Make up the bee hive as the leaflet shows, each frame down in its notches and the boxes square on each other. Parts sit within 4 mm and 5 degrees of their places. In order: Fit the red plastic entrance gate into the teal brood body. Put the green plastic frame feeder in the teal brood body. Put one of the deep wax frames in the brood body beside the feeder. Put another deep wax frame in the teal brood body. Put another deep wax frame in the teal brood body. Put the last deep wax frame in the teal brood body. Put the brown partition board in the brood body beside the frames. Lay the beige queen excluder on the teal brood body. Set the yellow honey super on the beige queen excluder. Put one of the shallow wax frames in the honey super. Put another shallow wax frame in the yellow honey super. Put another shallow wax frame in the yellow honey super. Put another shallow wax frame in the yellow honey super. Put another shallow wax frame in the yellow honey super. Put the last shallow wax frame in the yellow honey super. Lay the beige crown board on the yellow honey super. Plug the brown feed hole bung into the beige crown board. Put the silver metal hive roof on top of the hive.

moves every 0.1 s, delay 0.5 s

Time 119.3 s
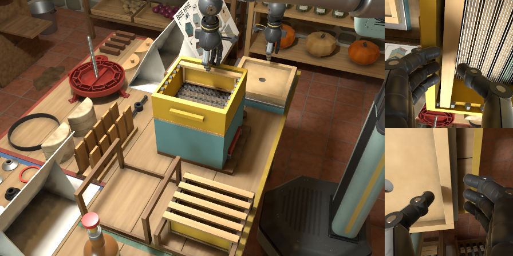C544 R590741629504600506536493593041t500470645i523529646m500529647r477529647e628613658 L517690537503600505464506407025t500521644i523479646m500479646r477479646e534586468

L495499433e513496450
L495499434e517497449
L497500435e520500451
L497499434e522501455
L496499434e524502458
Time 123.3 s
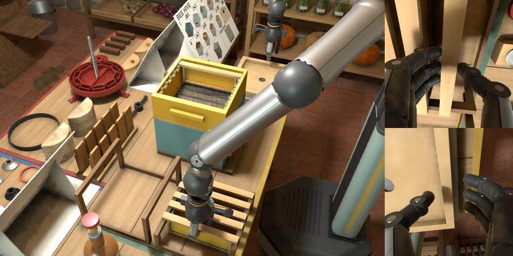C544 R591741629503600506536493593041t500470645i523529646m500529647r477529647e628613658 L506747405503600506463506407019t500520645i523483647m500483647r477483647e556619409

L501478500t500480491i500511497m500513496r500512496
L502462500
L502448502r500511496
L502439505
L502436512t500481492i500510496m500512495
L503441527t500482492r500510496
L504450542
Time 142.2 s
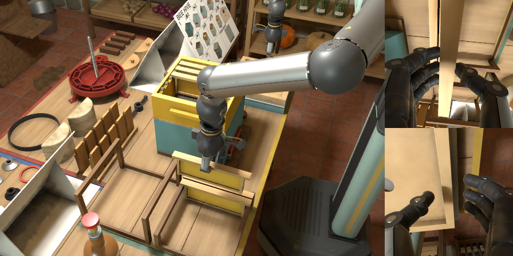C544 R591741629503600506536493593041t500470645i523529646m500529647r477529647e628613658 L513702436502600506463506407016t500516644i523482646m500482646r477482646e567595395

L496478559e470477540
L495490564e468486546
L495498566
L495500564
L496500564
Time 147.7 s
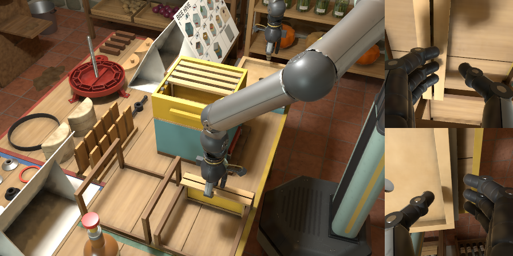C544 R590741629503600506535493593041t500470645i523529646m500529647r477529647e628613658 L517737433503600506463506407027t500523645i523478646m500478647r477478646e559609403

L501499500
L501500500
L501507500
L501514500
L501517500500500501500
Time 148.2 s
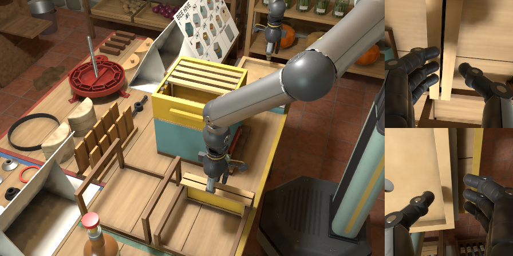C544 R590741629504600506535493593041t500470645i523529646m500529647r477529647e628613658 L519737437503600506463506407027t500523645i523478646m500478647r477478646e559609404

L501515500
L501512499
L501512499t500499500i500500501m500501501r500500501
L501513498t500495500i500502501m500502501r500503501
Li500501502m500502502
L500513496i500501502m500501502r500502502
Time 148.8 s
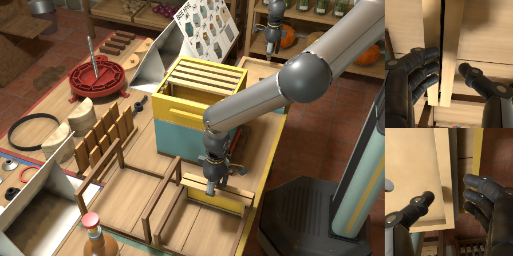C544 R590741629504600506536493593041t500470645i523529646m500529647r477529647e628613658 L519743437502600506463506407027t500523645i523479646m500479646r477478646e558613406

Lt500501500i500501502m500501502
Lm500501502r500502502
L499513494498500501500i500501502m500501502
L499513494i500501502m500502502r500502501
Li500501502
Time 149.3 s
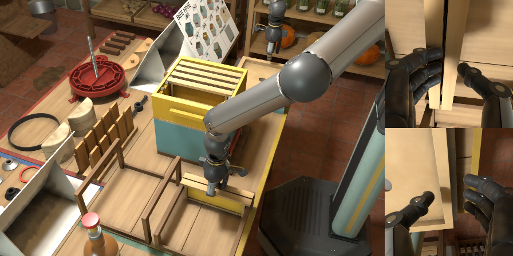C544 R591741629503600506536494593041t500470645i523529646m500529647r477529647e628613658 L519743438502600508463508407019t500520645i523483644m500483645r477483645e557614407

Lt500497499i500498501m500499501r500499501
Lt500488496i500502500m500502500r500503500
Lt500480492i500507498m500507498r500508498
Lt500481492i500508498m500509498r500509498
Lt500486493i500508498m500509498r500509498
Lt500489495i500506499m500507498r500507498
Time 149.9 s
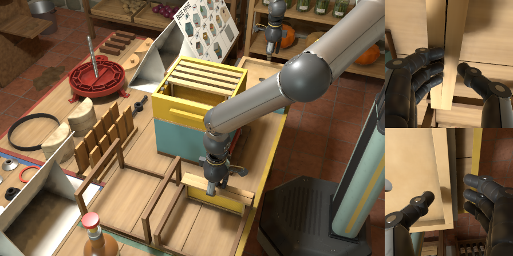C544 R591741629503600506536494593041t500470645i523529646m500529647r477529647e628613658 L519743439503600508463509408018t500521645i523485645m500485645r477485645e557614407

hold
L501507496
L502498496
L502483497e503487493
L501461499e509477485
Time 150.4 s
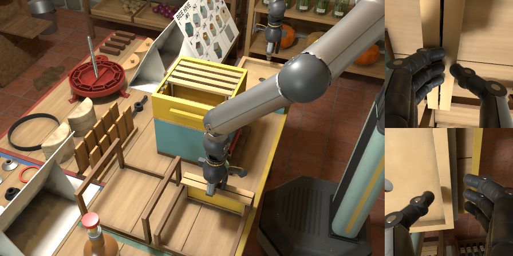C544 R591741629503600506535494593041t500470645i523529646m500529647r477529647e628613658 L518744438502600508463508408006t500510641i523487644m500487644r477487645e557614407

L502444502t500491496i500505498m500506498r500506498e512472482
L503436505t500492496i500504498m500505498r500505498
L501435510t500493497i500504499m500504499
L498436518t500494498i500503499r500504499
L495440524
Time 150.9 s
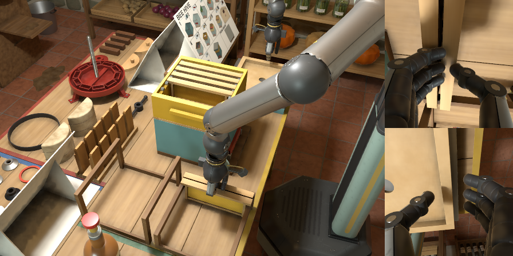C544 R590741629504600506535493593041t500470645i523529646m500529647r477529647e628613658 L518739437502600506463507407006t500510641i523487645m500487645r477487645e560608403

L493440529t500495498m500503499r500503499
L494443532t500496498i500502499e487481511
L494444536t500497498i500501499m500502499r500502499e482475517
L492453542t500498499i500501500e475474526
L489471552m500501500e467472539
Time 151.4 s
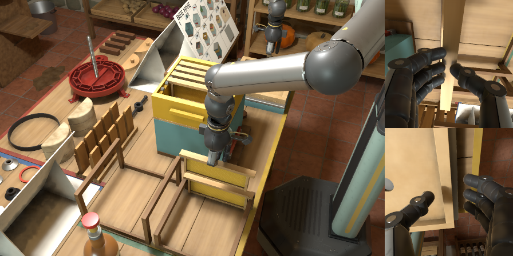C544 R591740629503600506536493593041t500470645i523529646m500529647r477529647e628613658 L518705443501600506463506407005t500511642i523487645m500488645r477488645e566596396

L487486560e463477549
L485496562499500500500e464486554
L486500563
L487501560
L490501551t500497499i500502499m500503499r500502500
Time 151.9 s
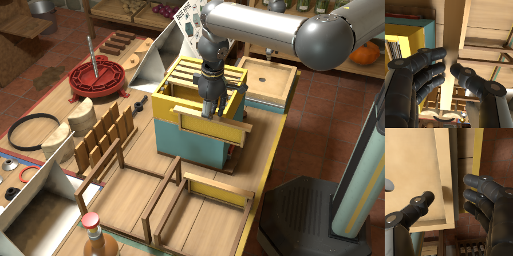C544 R591740629503600506536493593041t500470645i523529646m500529647r477529647e628613658 L513677463501600506463506407006t500511642i523487645m500488645r477488645e555583407

L502499499500500500500t500506503i500498501m500498501r500496502
Lt500505503i500498501m500498501r500497502
Lt500501501i500500501m500500501r500499500
Lt500494498i500503499m500503499r500503499
Li500504499m500504499
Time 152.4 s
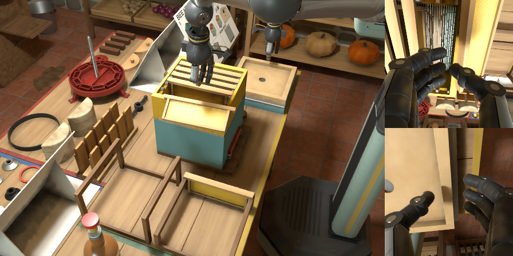C544 R590741629504600506535493593041t500470645i523529646m500529647r477529647e628613658 L504676499502600504463505407003t500509641i523488645m500489645r477490644e540580435

L500500501t500505502i500498501m500497501r500498501
hold
Lm500496501
hold
hold
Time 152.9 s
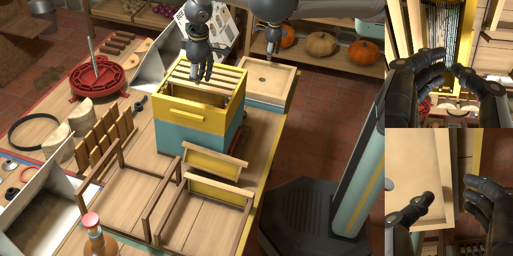C544 R591740629503600506536493593041t500470645i523529646m500529647r477529647e628613658 L506676493502600504463505407001t500508642i523489645m500490645r477489645e541580430

L502499498i500499500
L507500492t500504500i500496500m500496500r500496500
L515502483500499500500t500508500i500492500m500493500r500492500
L525504469501498500500t500510500i500491500m500491500r500490500
L534505458501498500500i500493500e524504457
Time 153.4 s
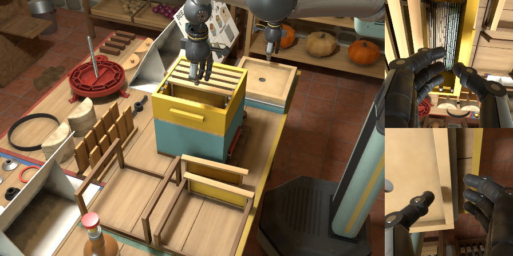C544 R591741629503600506536493593041t500470645i523529646m500529647r477529647e628613658 L506676493502600504463505407012t500515645i523486647m500486646r477486646e541580430

L539506452501498500500e530505455
L540508452500498500500t500502500
L537514456500498499500
L532523463500498499500
L522537475
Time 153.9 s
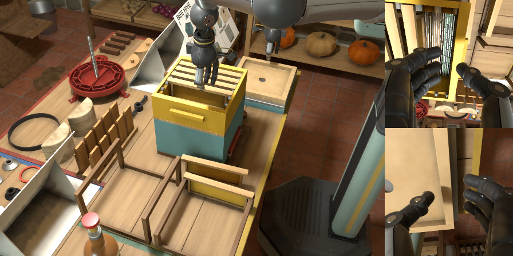C544 R590741629504600506535494593041t500470645i523529646m500529647r477529647e628613658 L514677484502600505465505407026t500523645i523479647m500479646r477478646e549582416

L512550487
L505558496e489516508
L501560502
L500562504e482525517
L500560504e483529519
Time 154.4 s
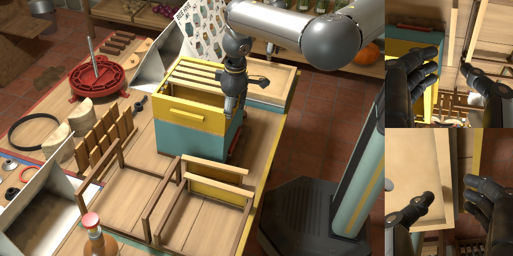C544 R591740629503600506536493593041t500470645i523529646m500529647r477529647e628613658 L533688460502600506468506405032t500526645i523476647m500476647r477476646e566590396

L500552505
L500543506
L500533506
L500523505
L500513504
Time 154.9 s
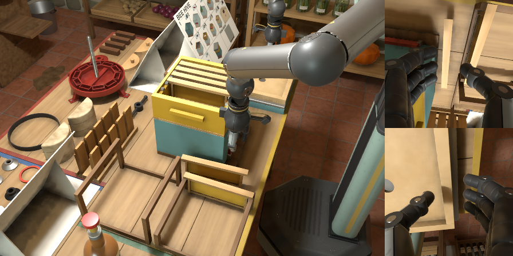C544 R590741629504600506535493593041t500470645i523529646m500529647r477529647e628613658 L534719460503600505468506405032t500526645i523476647m500476647r477476646e558602404

hold
hold
L501499499
hold
hold
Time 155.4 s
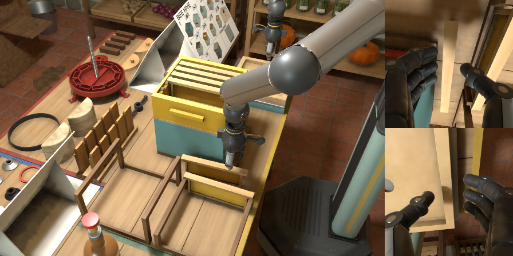C544 R590741629503600506535493593041t500470645i523529646m500529647r477529647e628613658 L534739463502600506468506405032t500526645i523476647m500476647r477476646e553612411

L501507500
L501514499
L502516499500499499500e501514504
L501514499
L501511500
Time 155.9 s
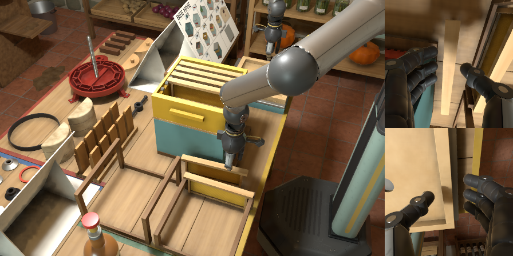C544 R591741629503600506536493593041t500470645i523529646m500529647r477529647e628613658 L534739463502600506468506405032t500526645i523476647m500476647r477476646e553612411

L501509500t500498500i500502500m500502500r500501500
L501505499t500495500i500505500m500505500r500505500
L500501500t500492500i500508500m500508500r500508500
L501500500t500495500i500505500m500505500r500510500
Lt500495500i500505500m500505500r500505500
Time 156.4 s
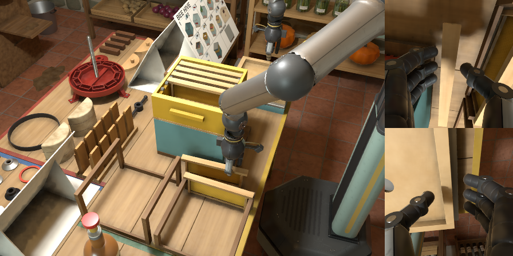C544 R590741629503600506535493593041t500470645i523529646m500529647r477529647e628613658 L534747463503600506469507405032t500526645i523476647m500476647r477476646e553617414

Lt500499500i500501500m500501500r500499500
Lt500490496i500504498m500504498r500503498
Lt500481492i500509497m500509497r500509497
Lt500475488i500513495m500513495r500513495
L500494499t500477489
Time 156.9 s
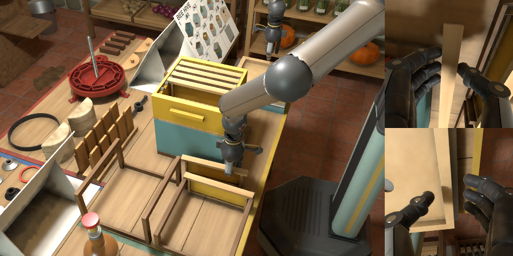C544 R591741629503600506536493593041t500470645i523529646m500529647r477529647e628613658 L534749463503600506469507405020t500520645i523483647m500483647r477483647e553619414

L500485498t500477489i500513495m500513495r500514495
L500471494
L499455488
L498443487
L499436491e516468476
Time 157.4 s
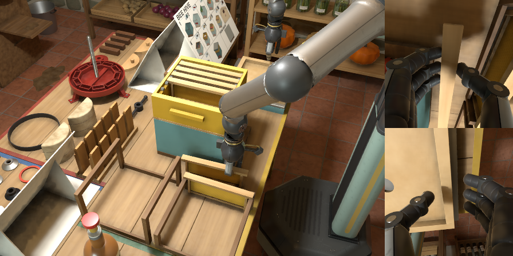C544 R590741629504600506535493593041t500470645i523529646m500529647r477529647e628613658 L534748462503600506469507405016t500517644i523484646m500483646r477483646e553618414

L500432495e516469479
L501431499e515473483
L502431500500500499500
L501431501
L501433501
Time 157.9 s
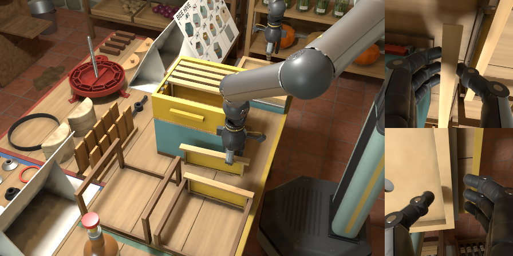C544 R591741629504600506536493593041t500470645i523529646m500529647r477529647e628613658 L533723458502600506469507405016t500517644i523484646m500484646r477483646e560605402

L501435502
L498446510e494476506
L493461523500501500500e482471517
L488478534e472470528
L486493540500502499500e467475536
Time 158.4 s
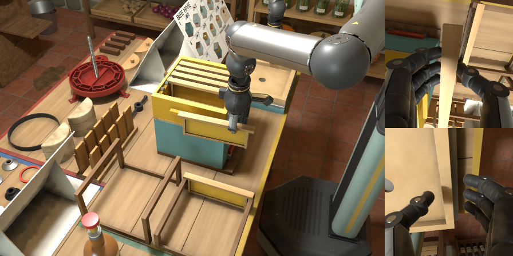C544 R590741629504600506536493593041t500470645i523529646m500529647r477529647e628613658 L533685457502600507469507405016t500517644i523484646m500484646r477483646e569593393

L485501542e467482539
L486504542500502500500
L487503541
L487503541
L488503537501501501500
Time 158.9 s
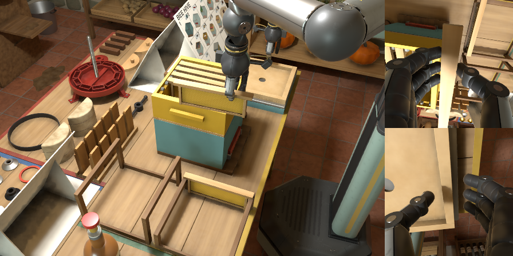C544 R590741629503600506536493593041t500470645i523529646m500529647r477529647e628613658 L528668470503600506467507406016t500517644i523484646m500484646r477483646e560579403

L490502532501502500500
L494501520500501500500
L497500508
hold
L502499498
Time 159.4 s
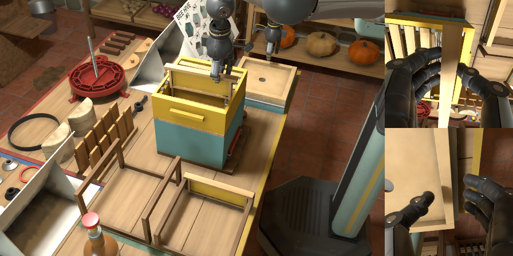C544 R591741629504600506535493593041t500470645i523529646m500529647r477529647e628613658 L520670493503600506465507407016t500517644i523484646m500484646r477483646e545576424

hold
L501504499
L501512499501501501500
L501523498e497510503
L501533497500500501500e496513503
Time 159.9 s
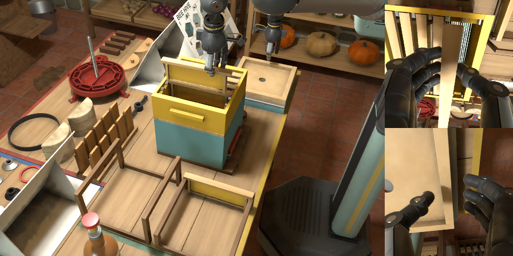C544 R591741629503600506535493593041t500470645i523529646m500529647r477529647e628613658 L518671499504600505464506407016t500517644i523484646m500484646r477483646e542576430

L501535497501500502500
L501528498
L501522498
L501517499
L502514499t500488496i500507498m500507498r500507498
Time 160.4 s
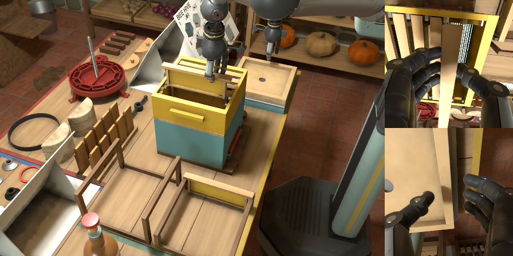C544 R591741629503600506535493593041t500470645i523529646m500529647r477529647e628613658 L518681498503600506463507407016t500517644i523484646m500484646r477483646e541580430

L501512499t500499500i500501500m500501500r500501500
L501510499t500501500i500499500m500499500r500499500
hold
Lt500500499i500499500m500499500r500499500
Lt500500499i500498500m500498500r500498500
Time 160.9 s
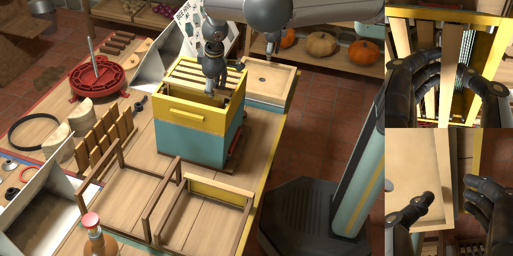C544 R590741629503600506536493593041t500470645i523529646m500529647r477529647e628613658 L518693498502600507463507407017t500518644i523484646m500483646r477483646e540587431

Lt500501499i500497500m500497500r500497500
Li500496500m500497500
L501494500m500497500r500497500
L501484499m500497500r500497500
L502478491r500499500
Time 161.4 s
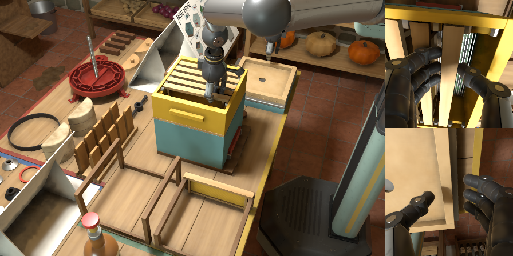C544 R590741629503600506535493593041t500470645i523529646m500529647r477529647e628613658 L518696498501600507463507407021t500520644i523482646m500482646r477482647e540589431

L503480479t500501501e509487484
L503487463
L504494447499500499500t500502501
L504499437
L505500434
